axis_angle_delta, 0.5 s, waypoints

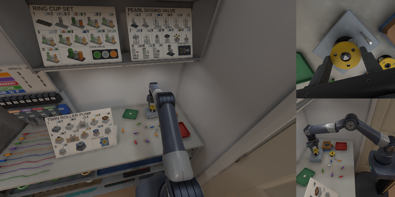R 710 -55 115, -1 0 -100, -41 -91 1, 58. Base. Camera 27 136 774, 77 -16 -62, -20 -98 0

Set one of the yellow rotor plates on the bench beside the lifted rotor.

position: -4.3 -2.7 4.9; rotation: -0.03 -0.11 0.99 6.9; gripper: 4.8
base: 0.0 0.0 0.0
